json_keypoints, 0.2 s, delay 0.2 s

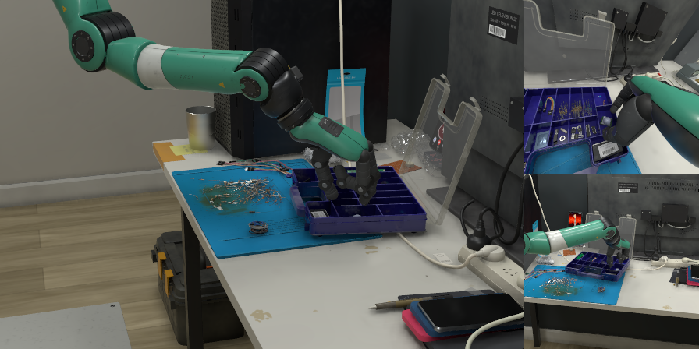R 601 -485 76, 18 20 -96, 74 -67 0, 22, tips 21 28 153, 22 88 155, 9 53 90. Camera 76 -1831 633, 25 91 -34, 96 -27 -1
{"arm": {"points": [579.7, -508.6, 192.0, 585.5, -471.0, 76.3, 616.7, -499.0, 76.3], "thumb": [21.3, 28.1, 153.3], "index": [22.3, 87.9, 154.7], "middle": [8.9, 52.8, 89.6]}}

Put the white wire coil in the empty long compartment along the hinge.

{"arm": {"points": [514.1, -468.7, 198.2, 504.5, -443.8, 78.6, 536.8, -481.5, 78.4], "thumb": [21.6, 23.8, 153.2], "index": [21.9, 92.0, 154.2], "middle": [8.9, 53.7, 92.2]}}
